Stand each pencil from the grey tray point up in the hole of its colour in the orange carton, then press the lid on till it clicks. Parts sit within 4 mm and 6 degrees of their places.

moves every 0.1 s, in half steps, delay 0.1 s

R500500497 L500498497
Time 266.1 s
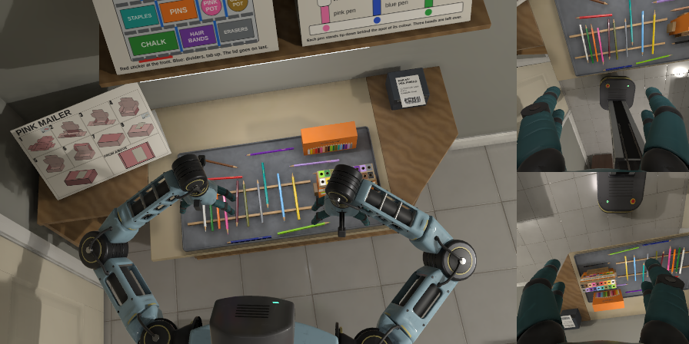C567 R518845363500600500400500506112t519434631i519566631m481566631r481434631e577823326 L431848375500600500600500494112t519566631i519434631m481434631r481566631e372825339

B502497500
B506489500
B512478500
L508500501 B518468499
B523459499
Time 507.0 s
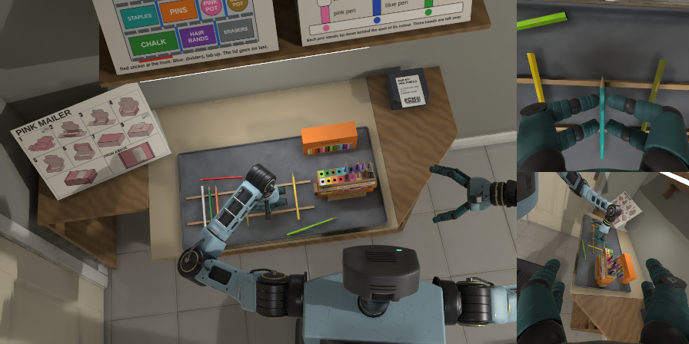C567 R583854378413545521496451587112t519434631i519566631m481566631r481434631e654879313 L465926401500600500401500486007t519512609i519488609m481488609r481511609e419882341

hold
L500512497
L502522496
L502528496
L502528499
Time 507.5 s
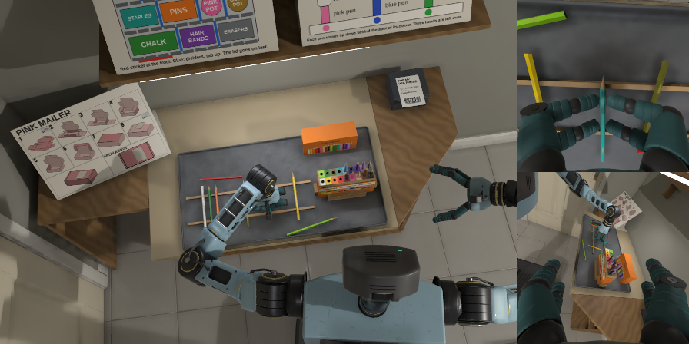C567 R583854378413545521496451587112t519434631i519566631m481566631r481434631e654879313 L465929401500600500401500486007t519512609i519488609m481488609r481511609e419883340

L502522499
L502518499
hold
hold
L499502498
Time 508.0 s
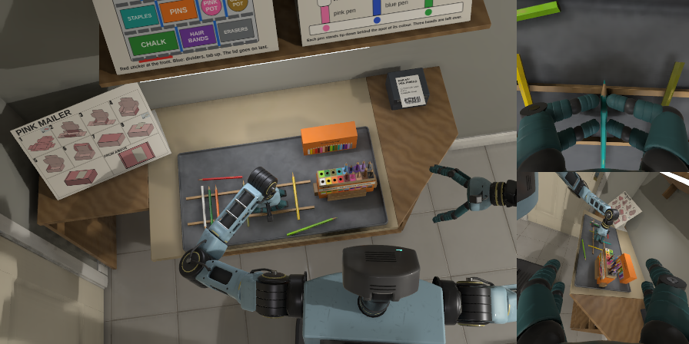C567 R583854378413545521496451587112t519434631i519566631m481566631r481434631e654879313 L465932401500600500401500486007t519512609i519488609m481488609r481511609e420884340

L499500498
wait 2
Lt500495500i500505500m500505500r500496500
hold
Lt500495500m500505500r500495500
Lt500500499i500501500m500501500r500499500
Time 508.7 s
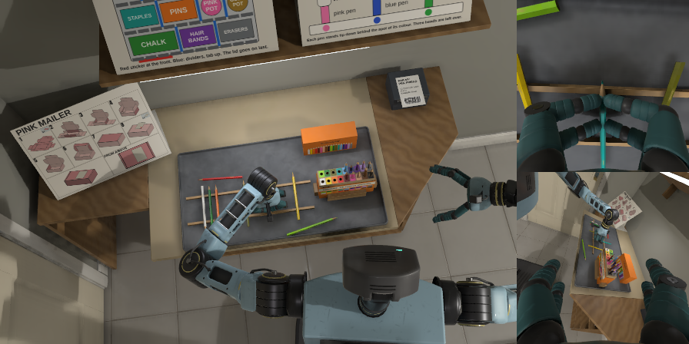C567 R583854378413545521496451587112t519434631i519566631m481566631r481434631e654879313 L465932401500600500401500486000t519508610i519491609m481492610r481508609e420884340

Lt500498498i500504497m500504497r500497497
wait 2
Lm500502498r500498499
L499500498
L499498498t500498499i500503498m500503498r500497498
L500494497
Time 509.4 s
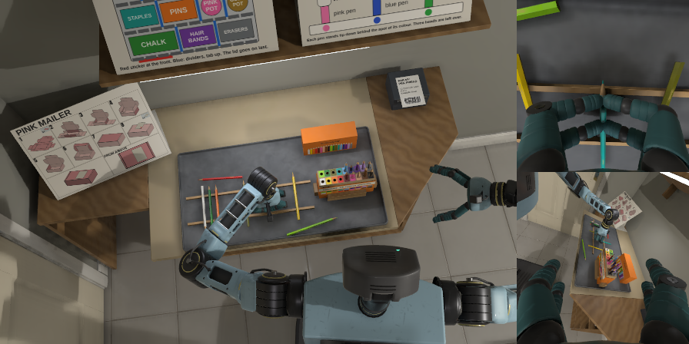C567 R583854378413545521496451587112t519434631i519566631m481566631r481434631e654879313 L465932401500600500401500486000t519507608i519493608m481493608r481508608e420884340

L502490499r500496498
L502480499t500497498i500504497m500504497r500495497
L500468500i500505497m500505497
L499466498t500496497i500506496m500505496r500494496
L499476498m500506496
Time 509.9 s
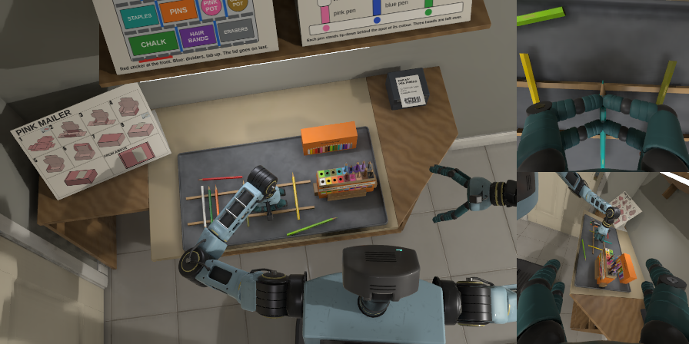C567 R583854378413545521496451587112t519434631i519566631m481566631r481434631e654879313 L465928401500600500401500487000t519507608i519493608m481493608r481507608e420883340

Li500507495m500507495r500493495
hold
Lt500495496i500508494m500508494r500492494
hold
L500496500500502500500
L502480499502514496500
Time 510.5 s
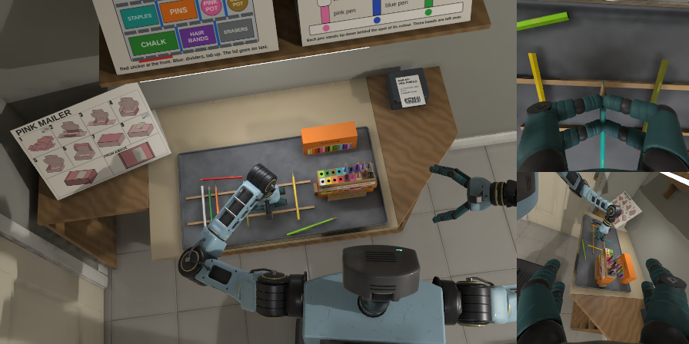C567 R583854378413545521496451587112t519434631i519566631m481566631r481434631e654879313 L465926401500600500401500487000t519507608i519493608m481493608r481507608e420883341

L506464498507532492500
L512452499512552486500
L517448502517568482500
L524448505520580480500
L528448506524586482500
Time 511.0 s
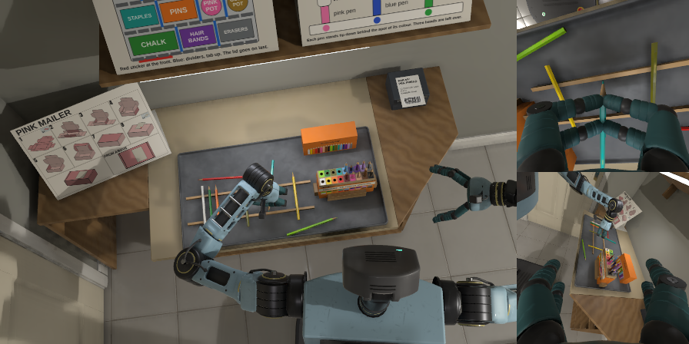C567 R583854378413544521496451587112t519434631i519566631m481566631r481434631e654879313 L468918402511599506403509523000t519507608i519493608m481493608r481507608e416878339

L529448508528586481500
L532446508532586483500
L535448509535584483500
L539448511539584485500
L540448512540584487500
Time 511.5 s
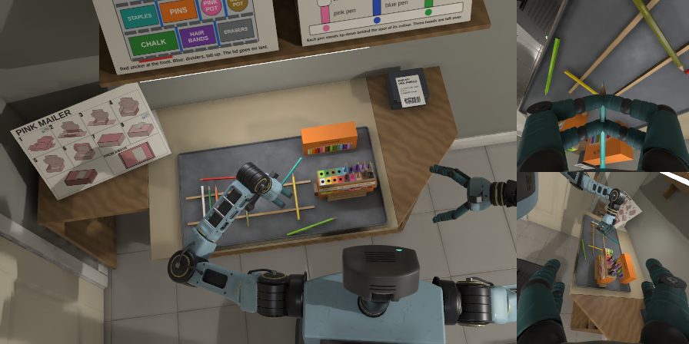C567 R583854378413545521496451587112t519434631i519566631m481566631r481434631e654879313 L476907404529594516435507576000t519507608i519493608m481493608r481507608e414874337

L540448512544582489500
L541450514547580489500
L543450513551578491500
L544452511554576491500e507516500
L544452511558574493500e507516500
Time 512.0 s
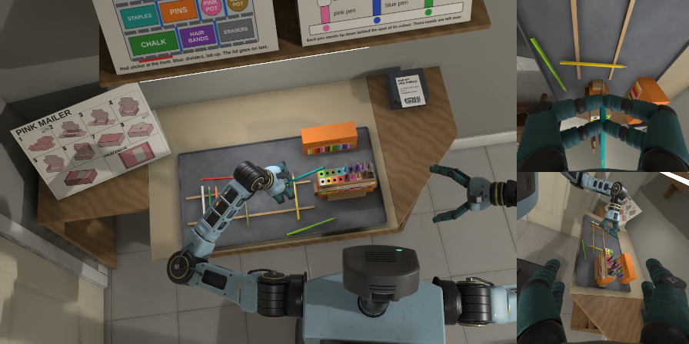C567 R583854378413545521496451587112t519434631i519566631m481566631r481434631e654879313 L485896408547585524486480597000t519507608i519493608m481493608r481507608e414875337

L544454511561572494500
L544454511563568497500
L544454511566566497500
L544454511569564498500
L546454510572560498500
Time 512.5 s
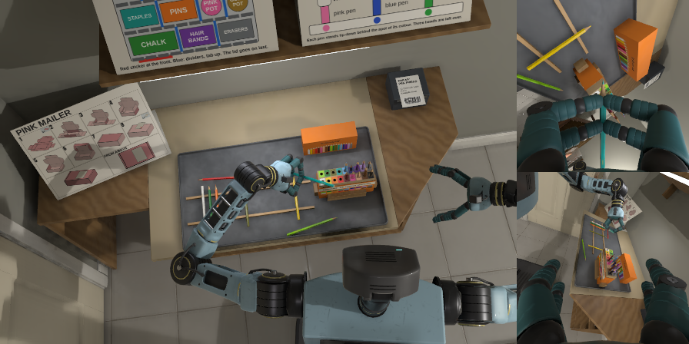C567 R583854378413545521496451587112t519434631i519566631m481566631r481434631e654879313 L494887410562571532530441575000t519507608i519493608m481493608r481507608e416878338

L546454510573558500500
L546456510577554501500
L545456513578550503500
L545458513581546503500
L545458513582544505500
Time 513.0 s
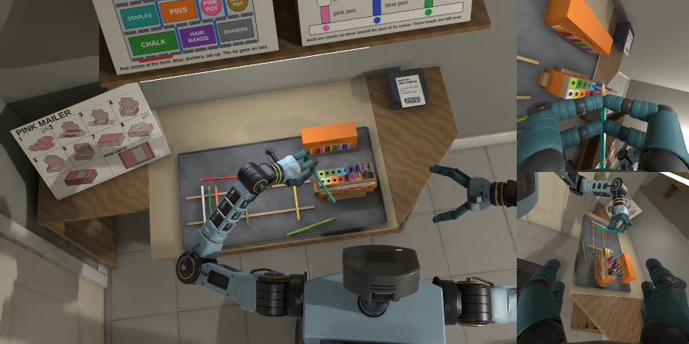C567 R583854378413545521496451587112t519434631i519566631m481566631r481434631e654879313 L504877413575554539550416519000t519507608i519493608m481493608r481507608e419883340

L544460511585540505500
L544462511586536507500
L543466510587532509500e529538505
L543468510589528507500
L543470510590524509500
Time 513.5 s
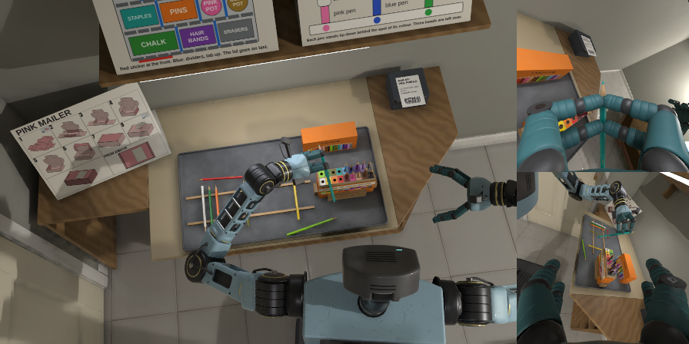C567 R583854378413545521496451587112t519434631i519566631m481566631r481434631e654879313 L514870416583533544552427456000t519507608i519493608m481493608r481507608e424889341

L542472508591520511500
L539478508593516512500
L533484507590510512500
L529492505584506511500
L524498505576502510500
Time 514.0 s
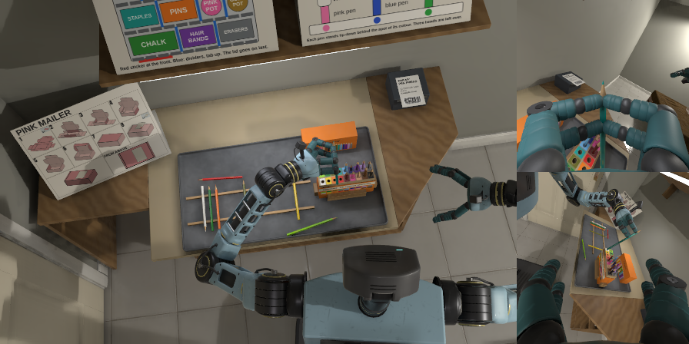C567 R583854378413545521496451587112t519434631i519566631m481566631r481434631e654879313 L522865418587510548549474417000t519507608i519493608m481493608r481507608e430895341

L517510502559500508500
L511518501539498505500
L504518499522498503500
hold
L500504497
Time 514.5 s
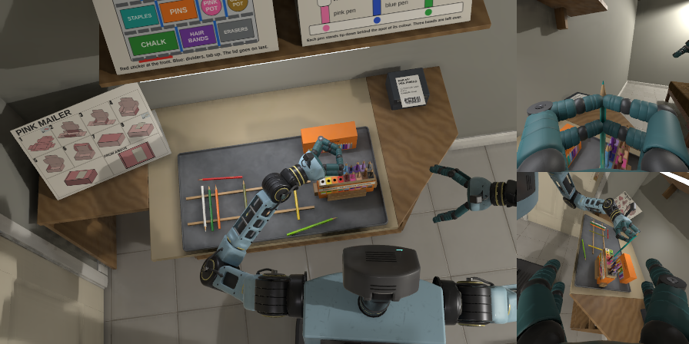C567 R583854378413545521496451587112t519434631i519566631m481566631r481434631e654879313 L524868419586500550550500414000t519507608i519493608m481493608r481507608e432899338

hold
hold
L503504498
L505510496
L505512496
L503512498
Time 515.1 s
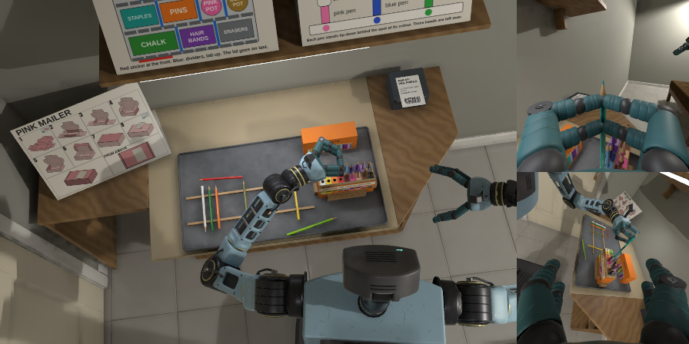C567 R583854378413545521496451587112t519434631i519566631m481566631r481434631e654879313 L525868419586500550550500414000t519507608i519493608m481493608r481507608e432899338

hold
hold
hold
hold
L496500495
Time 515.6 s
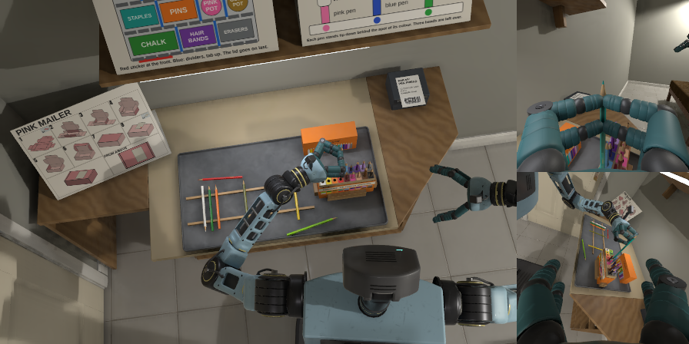C567 R583854378413545521496451587112t519434631i519566631m481566631r481434631e654879313 L525870419586500550550500414000t519507608i519493608m481493608r481507608e432900337

L495500494
hold
hold
hold
L498500497
L495502496
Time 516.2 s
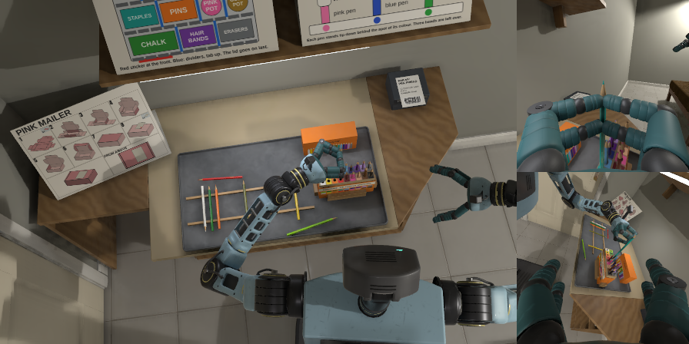C567 R583854378413544521496451587112t519434631i519566631m481566631r481434631e654879313 L525870418586500550550500414000t519507608i519493608m481493608r481506607e432900336

hold
hold
L498498497
Lt500495497m500508492r500494496
hold
hold
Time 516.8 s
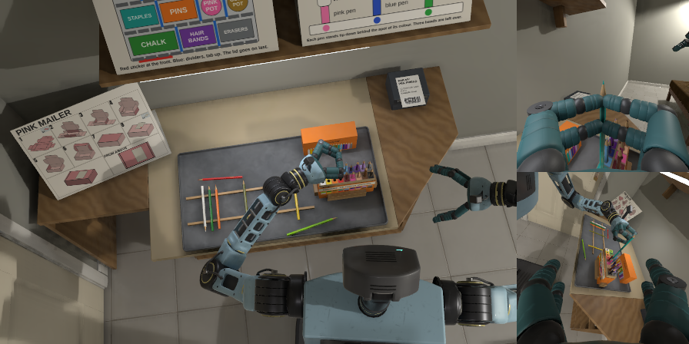C567 R583854378413544521496451587112t519434631i519566631m481566631r481434631e654879313 L524871418586500550550500414000t519507608i519493608m481493609r481506607e431900336

hold
L500504497
L503508498
L503514498
L502520499
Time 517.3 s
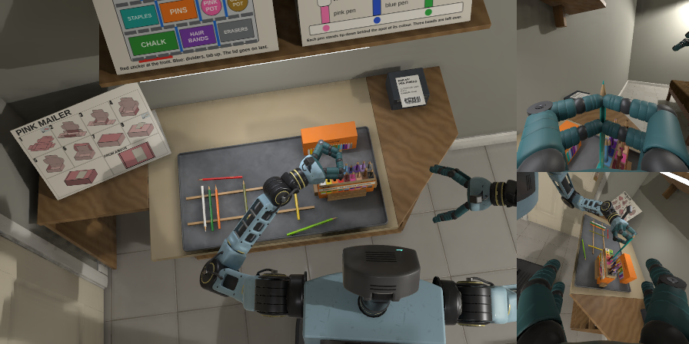C567 R583854378413545521496451587112t519434631i519566631m481566631r481434631e654879313 L524871418586500550550500414000t519507608i519493608m481493609r481506607e432900335

L500530500498500501500
L501542502
L501556502497502502500
L502568499497500502500
L502578499498500504500
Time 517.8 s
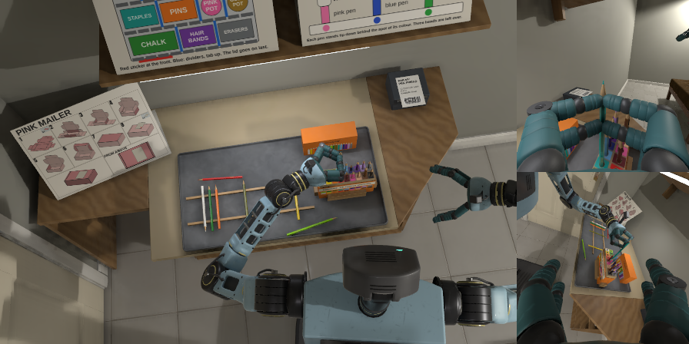C567 R583854378413545521496451587112t519434631i519566631m481566631r481434631e654879313 L525879418587501550550500413000t519507609i519493608m481493609r481506607e433902333

L500580497t500495496i500508493m500510491r500494497
L499576498
L499566498500500500500
L499544498
hold
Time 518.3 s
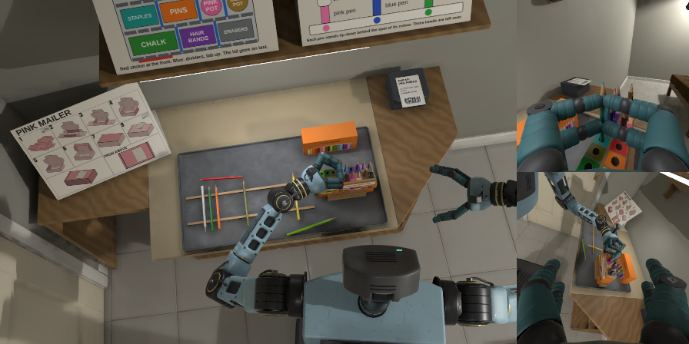C567 R583854378413545521496451587112t519434631i519566631m481566631r481434631e654879313 L525895418587502550550500413000t519507609i519493608m481493609r481507607e436906328

hold
hold
hold
Lr500495498
Lt500497498i500504497m500505496r500497499
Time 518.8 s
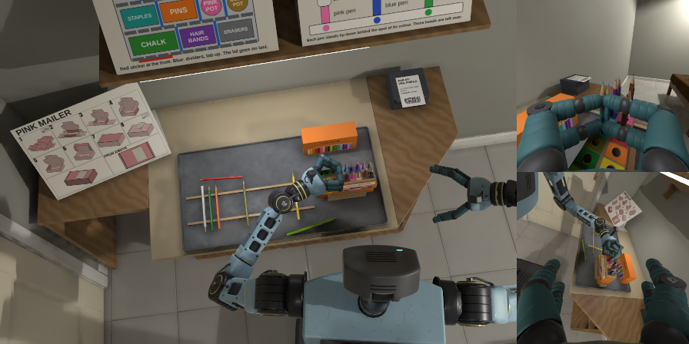C567 R583854378413545521496451587112t519434631i519566631m481566631r481434631e654879313 L525897418587503550550500413000t519507609i519493608m481493609r481507607e436906327

Lt500499500i500500501m500499500r500499500
Lt500502500i500498500m500498500r500502500
Lt500504500i500496500m500496500r500504500
Lr500503500
Lt500503500r500502500
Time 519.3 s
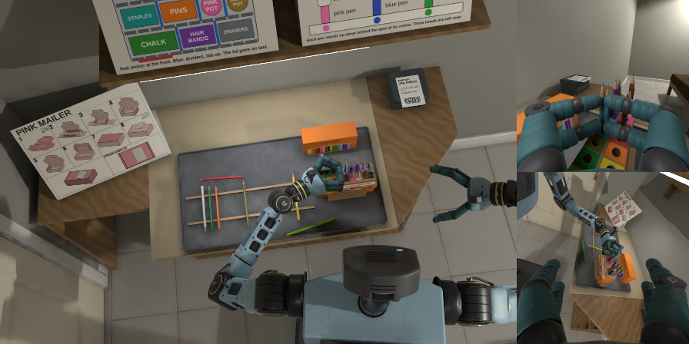C567 R583854378413544521496451587112t519434631i519566631m481566631r481434631e654879313 L525896418587503550550500413004t519510609i519490609m481490609r481509607e436906327

Lr500502501
Lt500501500m500499500
hold
L495498496r500501501
L486484495494502499500r500501501
L475460494484504502500e467472513
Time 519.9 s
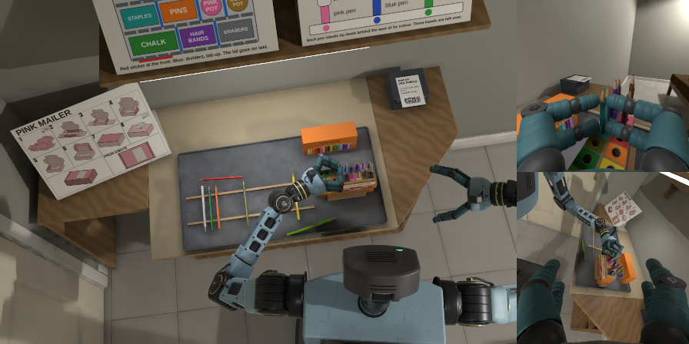C567 R583854378413544521496451587112t519434631i519566631m481566631r481434631e654879313 L525896418587503550550500413007t519512609i519489609m481488609r481511608e436906327

L455446494468504504500i500499501e443446524
L432446497448506507500
L410460501433504511500
L397476504423498514500
L389492507419492517500
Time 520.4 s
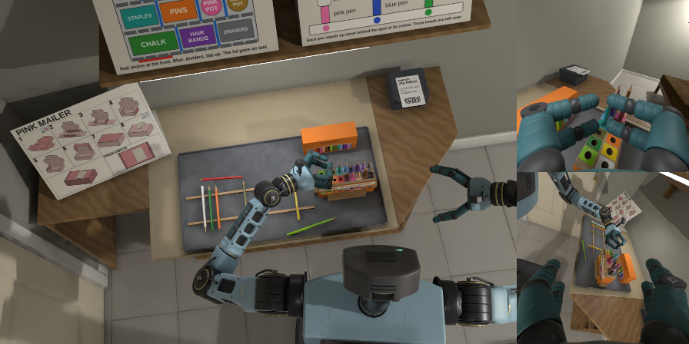C567 R583854378413544521496451587112t519434631i519566631m481566631r481434631e654879313 L513888418588521544548475416008t519512609i519488609m481488609r481512609e422892332

L383506509421484518500
L379516510422478520500
L377524511423472521500
L377528514425464520500
L378530515429458522500
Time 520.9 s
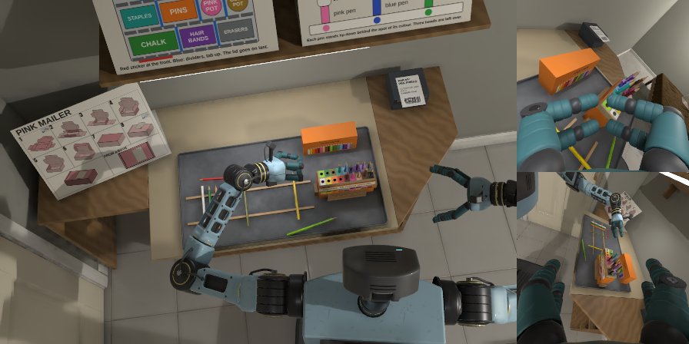C567 R583854378413544521496451587112t519434631i519566631m481566631r481434631e654879313 L489891420578553534562443447008t519512609i519488609m481488609r481512609e413876334

L381530516431452522500
L384532513434448523500
L389534513437444523500
L390538511441440525500
L391540513444434525500
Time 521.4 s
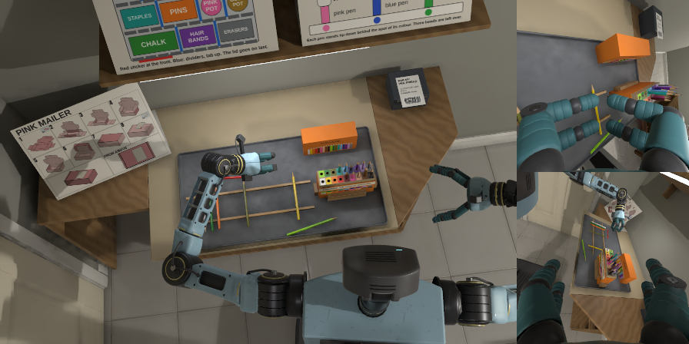C567 R583854378413545521496451587112t519434631i519566631m481566631r481434631e654879313 L467897423560575527579439495008t519512609i519488609m481488609r481512609e412869336

L393542514447430526500
L395544515451426525500
L399548512454424525500
L402550510457420526500
L405552508460418526500
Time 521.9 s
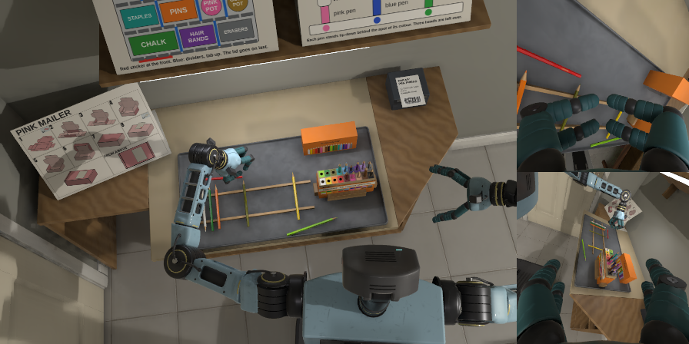C567 R583854378413545521496451587112t519434631i519566631m481566631r481434631e654879313 L443907426533593518572463559008t519512609i519488609m481488609r481512609e414869342

L410552508462414526500
L419554507465412527500
L429554506470414526500
L442556507474418525500
L455556504479432521500
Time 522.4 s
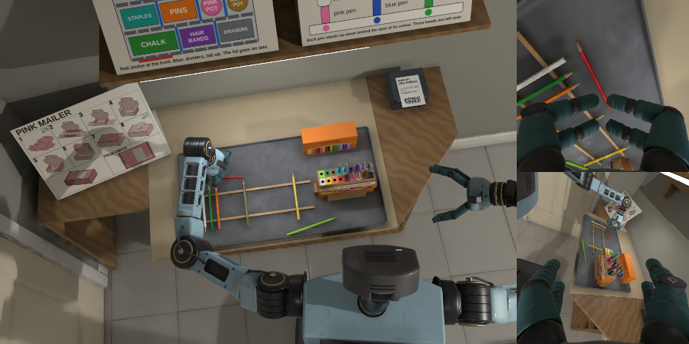C567 R583854378413545521496451587112t519434631i519566631m481566631r481434631e654879313 L425918428510599505527492596008t519512609i519488609m481488609r481512609e419871349

L470556503485452517500
L480546500491472512500
L490530500498486507500
hold
hold
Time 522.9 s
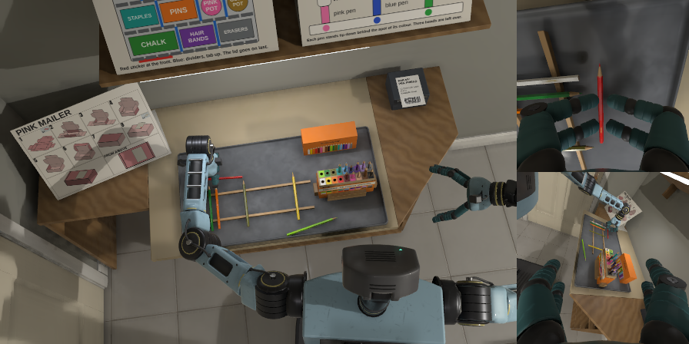C567 R583854378413545521496451587112t519434631i519566631m481566631r481434631e654879313 L419928428500600498499502600008t519512609i519488609m481488609r481512609e422873353

L500500497
hold
hold
L500502493
L499508488
L499514488
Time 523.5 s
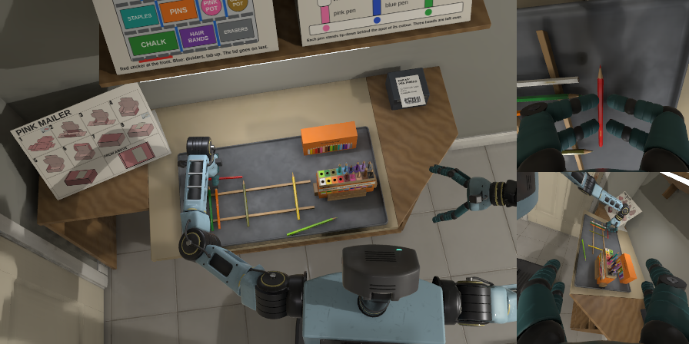C567 R583854378413545521496451587112t519434631i519566631m481566631r481434631e654879313 L419928428500600498499502600008t519512609i519488609m481488609r481512609e421873352

L500520493
L500522497
L500524497
L500522497
L500518497
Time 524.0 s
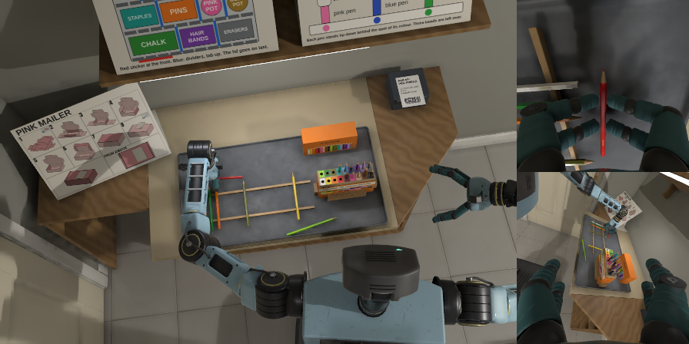C567 R583854378413545521496451587112t519434631i519566631m481566631r481434631e654879313 L418933427500600498499502600008t519512609i519488609m481488609r481512609e422874351

hold
hold
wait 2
Lt500495500i500505499m500505500r500495500
hold
Lt500495500i500505500m500505500
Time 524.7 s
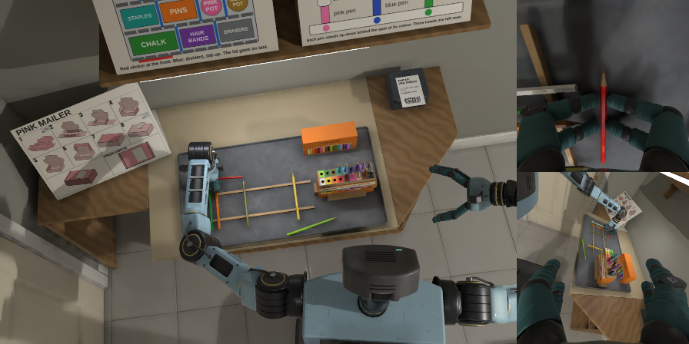C567 R583854378413545521496451587112t519434631i519566631m481566631r481434631e654879313 L419934427500600498499502600004t519510609i519490609m481490609r481510609e422875351

Lt500500499i500501500m500501500r500499500
Lt500498498i500504497m500504497r500497497
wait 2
Li500502498m500502498
Lr500498499
hold
L502496499
L502490499
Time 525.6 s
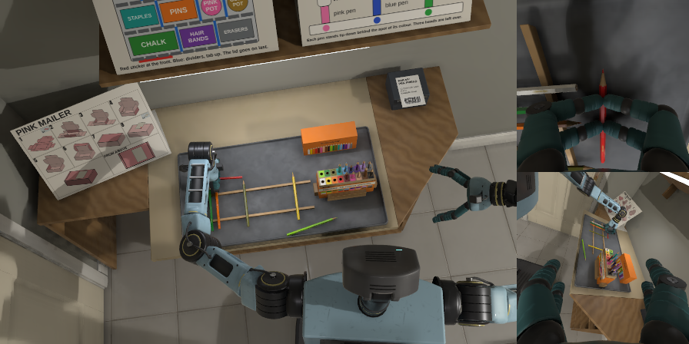C567 R583854378413545521496451587112t519434631i519566631m481566631r481434631e654879313 L419934427500600498499502600000t519507608i519492608m481493608r481507608e422875351

L500480497
L500466497i500503499m500502499r500497499
L500464497t500498499i500503498m500503498r500496498
Lt500498498i500504497m500504497
Lt500497498r500495497
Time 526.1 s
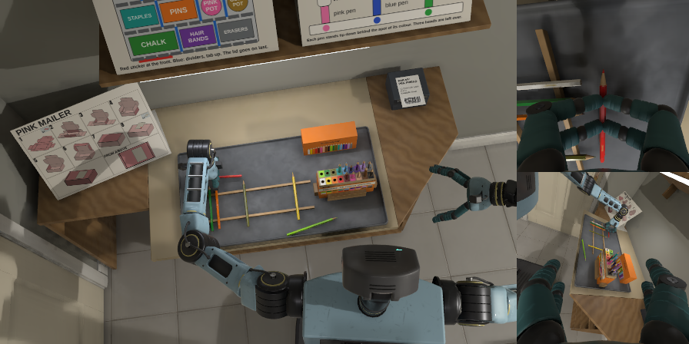C567 R583854378413545521496451587112t519434631i519566631m481566631r481434631e654879313 L419929427500600498499502600000t519507608i519493608m481493608r481507608e421873351

Li500505496m500505496r500495496
Lt500497497m500506496r500494496
Lt500496497i500506495r500494495
L502494499500502500500i500507495m500507495r500493495
L506478498500516497500r500493494
L513460497501534494500t500495497m500508494r500492494
L524448495504556492500t500495496i500508494
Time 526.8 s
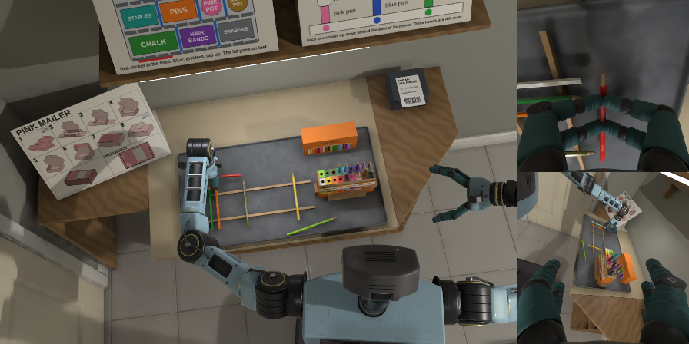C567 R583854378413545521496451587112t519434631i519566631m481566631r481434631e654879313 L419927427501600498503502600000t519507608i519493608m481493608r481507608e420872351

L532442493505574491500
L545438493507586487500
L554436491509592485500
L560436489513594485500
L567438486515594483500
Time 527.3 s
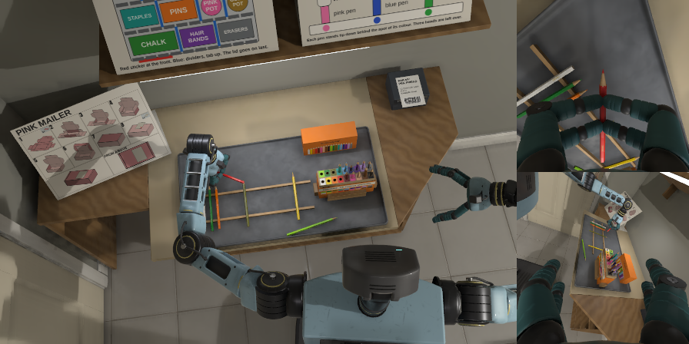C567 R583854378413545521496451587112t519434631i519566631m481566631r481434631e654879313 L427915426508600501555495584000t519507608i519493608m481493608r481507608e418869349

L573438484518592484500
L579440485521592481500
L583440484524590482500
L589440485528588481500e498504494
L592440485533584480500
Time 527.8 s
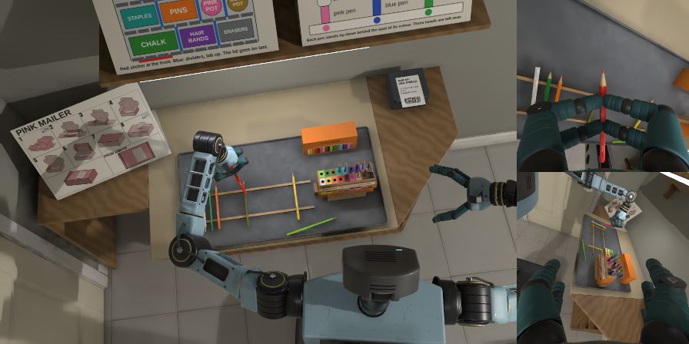C567 R583854378413545521496451587112t519434631i519566631m481566631r481434631e654879313 L443903423521598506592478532000t519507608i519493608m481493608r481507608e416867347

L595442485534582479500
L596442484539578478500
L599444484540574477500
L603446484545570476500
L608450483548564473500
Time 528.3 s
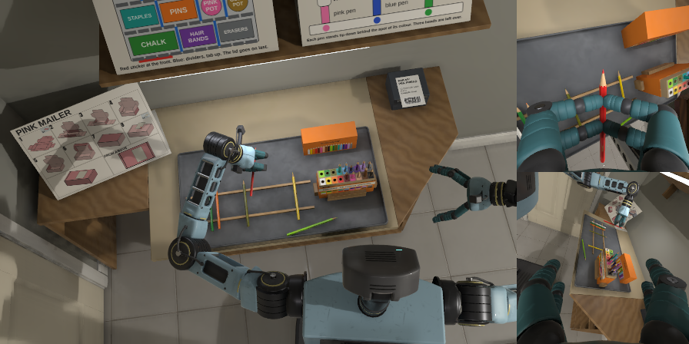C567 R583854378413545521496451587112t519434631i519566631m481566631r481434631e654879313 L463891421539591514589466471000t519507608i519493608m481493608r481507608e416868346

L608452480551560471500
L609452477552554470500
L610454479556548467500
L609456481557540466500
L611458483558532463500t500496497r500492493
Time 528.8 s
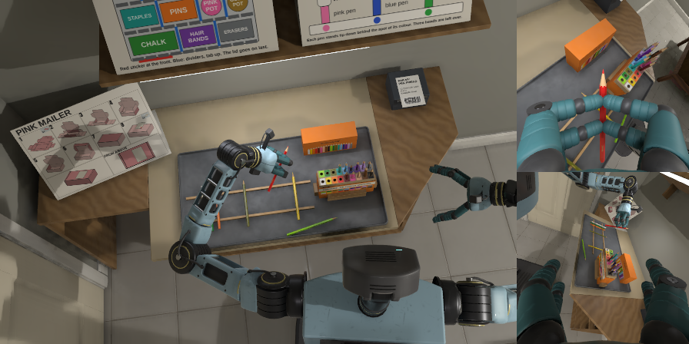C567 R583854378413545521496451587112t519434631i519566631m481566631r481434631e654879313 L486881417562574524563471428000t519507608i519493608m481493608r481507608e416872344

L612462482558526461500
L614466481558518458500
L609472481557510456500
L603480479553502451500
L594488478549496449500
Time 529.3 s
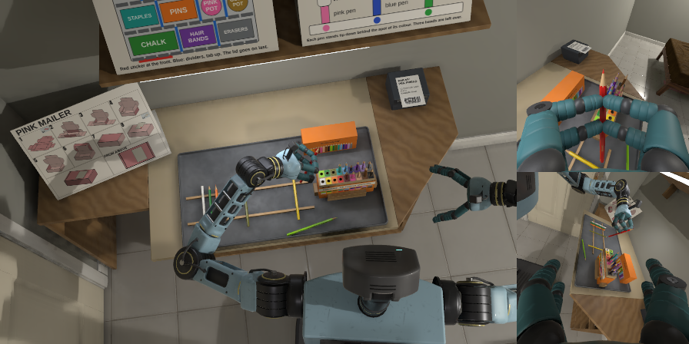C567 R583854378413545521496451587112t519434631i519566631m481566631r481434631e654879313 L509874415582543537545490411000t519507608i519493608m481493608r481507608e419882340

L578498480545492450500
L562508485537488454500
L544520489525488463500
L530526492516490475500e536556465
L516522495509494485500
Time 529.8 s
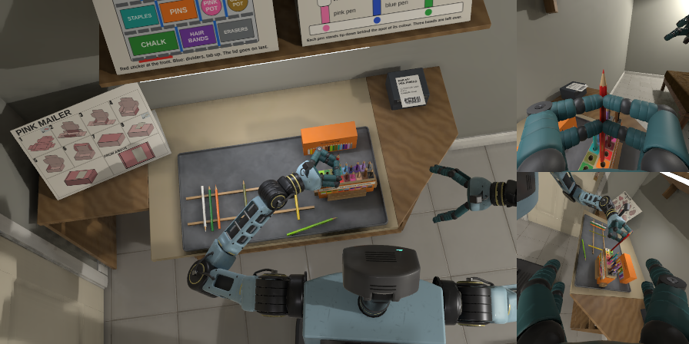C567 R583854378413545521496451587112t519434631i519566631m481566631r481434631e654879313 L523874412587505549549500413000t519507608i519493608m481493608r481507608e426896332

hold
hold
hold
hold
L502504499
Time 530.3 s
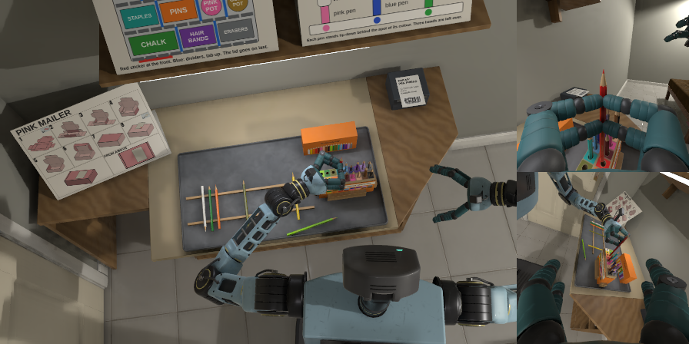C567 R583854378413545521496451587112t519434631i519566631m481566631r481434631e654879313 L525877412586500550550501414000t519507608i519493608m481493608r481507608e428899330

L505510496
L505512496
L503512498
hold
L499504498
